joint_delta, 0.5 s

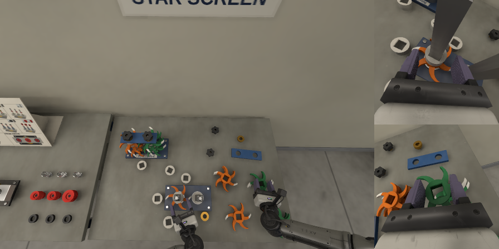R joints 4 60 -83 104 -58 -68 -51, 271 -360 109, 88 -14 -46, -16 -99 0, 51. L joints -14 10 -72 88 -73 -88 -73, 178 31 88, 83 32 -45, 36 -93 0, 67. Torso joints 592. Base. Head 0 66. Camera 219 0 918, 41 0 -91, 0 -100 0

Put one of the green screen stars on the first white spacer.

R492453493689539348310492 L480589442545467555508500 B500500500 E500500
